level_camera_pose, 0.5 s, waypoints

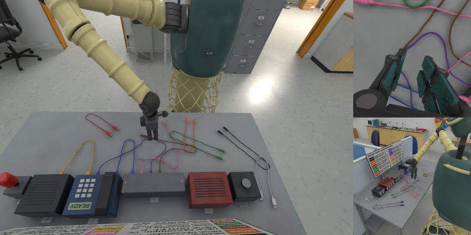R -83 689 459, 0 100 0, 20 0 -98, 32. Base. Camera 1593, 5 77 64, 100 -6 0
R479672365500600500520500402032 B500500500

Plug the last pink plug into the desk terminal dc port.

R485674376500600500572500430028
